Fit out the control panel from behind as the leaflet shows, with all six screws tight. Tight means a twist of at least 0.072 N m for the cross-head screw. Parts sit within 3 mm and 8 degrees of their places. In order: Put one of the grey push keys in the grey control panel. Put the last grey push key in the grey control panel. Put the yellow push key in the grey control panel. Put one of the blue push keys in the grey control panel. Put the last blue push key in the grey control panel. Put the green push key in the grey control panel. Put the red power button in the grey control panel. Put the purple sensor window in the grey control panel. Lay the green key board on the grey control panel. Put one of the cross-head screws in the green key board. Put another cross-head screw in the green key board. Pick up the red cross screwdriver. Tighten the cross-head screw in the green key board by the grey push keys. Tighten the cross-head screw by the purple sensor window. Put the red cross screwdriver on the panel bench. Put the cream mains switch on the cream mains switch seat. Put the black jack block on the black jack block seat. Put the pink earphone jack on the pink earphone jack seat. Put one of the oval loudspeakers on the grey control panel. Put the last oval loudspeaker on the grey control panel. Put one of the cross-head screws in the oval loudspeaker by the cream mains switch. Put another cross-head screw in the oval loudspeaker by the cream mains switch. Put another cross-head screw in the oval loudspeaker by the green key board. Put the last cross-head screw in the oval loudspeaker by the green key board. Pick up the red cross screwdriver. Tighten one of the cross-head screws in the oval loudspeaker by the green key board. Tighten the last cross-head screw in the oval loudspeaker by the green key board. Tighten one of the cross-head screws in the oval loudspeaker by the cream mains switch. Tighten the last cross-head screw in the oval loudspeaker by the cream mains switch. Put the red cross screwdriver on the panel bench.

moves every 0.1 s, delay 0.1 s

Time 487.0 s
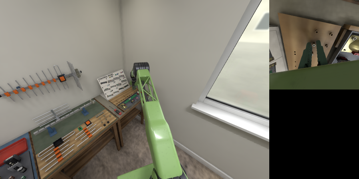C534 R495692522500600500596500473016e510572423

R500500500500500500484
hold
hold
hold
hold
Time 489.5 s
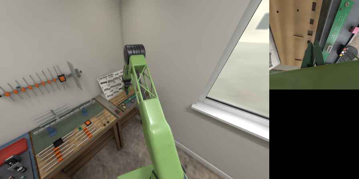C534 R471683471500600501596500473007e494534396

R481499460
R481499458
R482499459
R484505464
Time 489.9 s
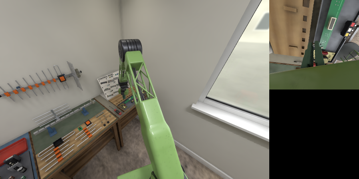C534 R464682455500600501596500473007e489528390

R488511472
R493511484
R497507494
R499505499
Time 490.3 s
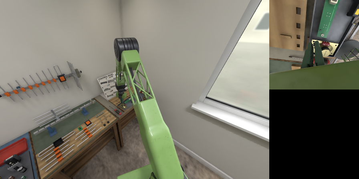C534 R459686445500600500596500473007e483526386

R499504499
hold
R499502500
hold
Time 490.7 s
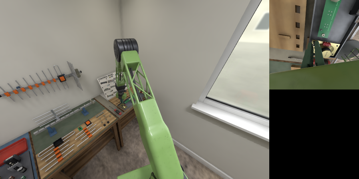C534 R459687445500600500596500473007e483527387

R500500500
hold
R500501500
R500502501
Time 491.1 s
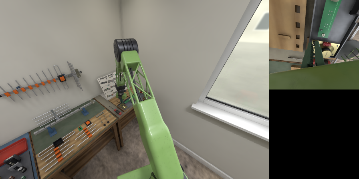C534 R459688445500600500596500473007e483527387

R500502501
R500502500
R500502500
R500502500
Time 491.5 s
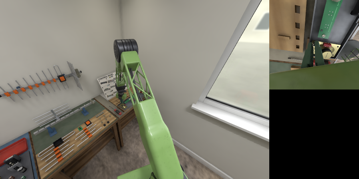C534 R459689445500600500596500473007e483528387

hold
R500501500
R500501500
hold
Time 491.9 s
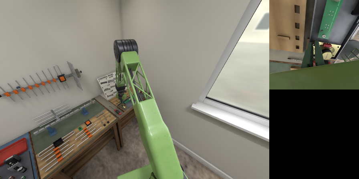C534 R459689445500600500596500473007e483528388

R500501500
R500502500
hold
R500501500
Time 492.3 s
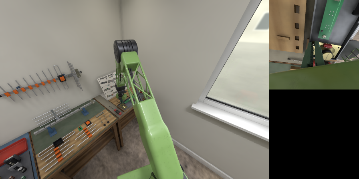C534 R459690445500600500596500473007e482528388

hold
R500501500
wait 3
R500500500500500500514
R500500500500500500506
